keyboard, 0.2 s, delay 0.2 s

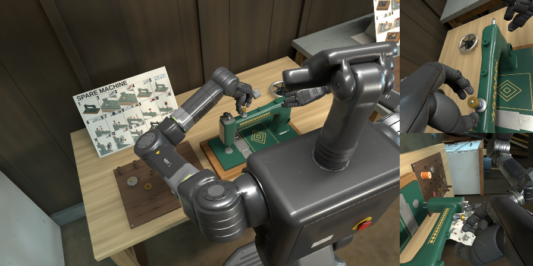R 260 755 794, -54 68 50, -78 -19 -60, 10, tips 15 29 124, 15 64 125, 6 43 75, -10 40 66, -22 39 59. L 100 776 805, 0 100 0, -55 0 -84, 29, tips 15 -24 124, 24 -69 125, 6 -69 125, -10 -40 66, -21 -40 60. Base. Camera 1036, -6 75 66, 100 8 0

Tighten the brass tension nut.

L> d3 f6
